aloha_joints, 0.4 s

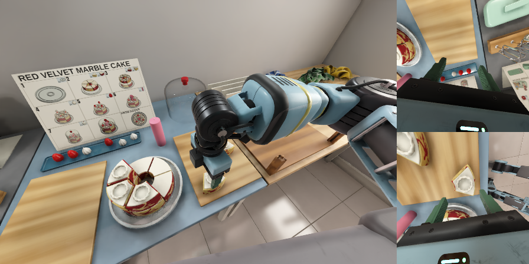R joints 122 27 -88 121 -87 91 -14, 389 -64 100, 0 1 -100, -95 -32 0, 75. L joints 124 79 -68 107 99 -114 -166, 419 458 227, 0 0 -100, 27 96 0, 75. Torso joints 357. Base. Camera 211 -12 459, 68 -10 -72, -15 -99 0
[2.167, 1.377, -1.187, 1.868, 1.724, -1.989, -2.894, 0.68, 2.132, 0.464, -1.534, 2.114, -1.523, 1.590, -0.248, 0.69, 0.357, 0.000, 0.000, 0.000]

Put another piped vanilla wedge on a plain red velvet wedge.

[2.168, 1.377, -1.188, 1.869, 1.723, -1.990, -2.893, 0.68, 2.124, 0.510, -1.537, 2.130, -1.531, 1.591, -0.285, 0.69, 0.357, 0.000, 0.000, 0.000]
